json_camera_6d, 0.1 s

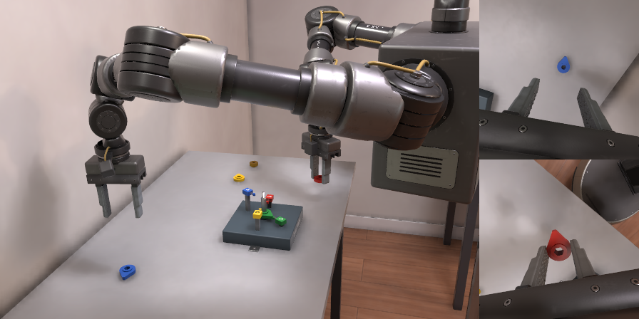R 226 48 1314, 5 93 38, 53 30 -80, 34. L -249 110 996, 5 93 37, -99 0 14, 59. Camera 626, -5 -93 -38
{"right": {"position": [0.226, 0.048, 1.314], "rotation": [0.847, -0.237, 0.476, 0.529, 0.296, -0.795], "gripper": 0.034}, "left": {"position": [-0.249, 0.110, 0.996], "rotation": [-0.128, 0.373, -0.919, -0.990, 0.000, 0.138], "gripper": 0.059}}

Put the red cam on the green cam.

{"right": {"position": [0.187, 0.022, 1.268], "rotation": [0.718, -0.293, 0.631, 0.694, 0.239, -0.679], "gripper": 0.025}, "left": {"position": [-0.249, 0.110, 0.995], "rotation": [-0.127, 0.374, -0.919, -0.991, 0.000, 0.137], "gripper": 0.059}}
